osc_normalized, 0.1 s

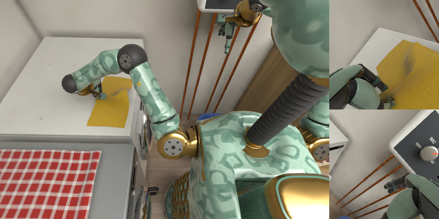R 396 18 1092, 0 0 -100, 100 0 0, 81, tips 13 -10 103, 18 89 104, 3 90 105. L 321 477 883, 0 5 -100, -100 0 0, 0, tips 13 -30 103, 16 -43 104, 5 -38 53. Camera -115 217 1439, 56 -1 -83, 1 -100 2

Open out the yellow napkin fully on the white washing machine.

[-0.001, -0.002, 0.000, 0.000, 0.000, 0.000, -1.00, 0.000, 0.000, 0.000, 0.000, 0.000, 0.000, 0.000, 0.000, 0.000, 0.001, -0.016, 0.047, 0.021, 0.000, -0.001, 1.00, 0.000, 0.000, 0.000, 0.000, 0.000, 0.000, 0.000, 0.000, 0.000]
